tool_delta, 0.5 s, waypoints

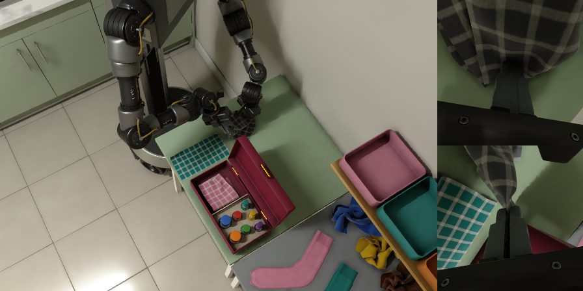R 91 1632 791, 46 85 -25, 87 -49 -5, 3. L 191 1738 919, 0 100 0, -60 1 80, 0. Base. Camera 1753, 3 91 40, 100 -3 0

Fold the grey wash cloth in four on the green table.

R500500500500500500499 L495508502500500499501 B500500500
